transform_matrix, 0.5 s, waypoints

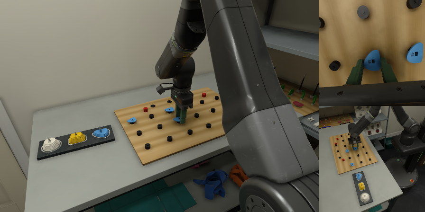R 590 -85 34, 0 0 -100, 100 -3 0, 34. Base. Camera -32 250 519, 80 -31 -52, -37 -93 -2
matrix: 0.033 0.999 0.000 0.590 0.999 -0.033 0.000 -0.085 0.000 0.000 -1.000 0.034; gripper: 0.034
base: 0.000 0.000 0.000

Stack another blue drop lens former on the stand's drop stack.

matrix: 0.033 0.999 0.000 0.591 0.999 -0.033 0.000 -0.077 0.000 0.000 -1.000 0.068; gripper: 0.029
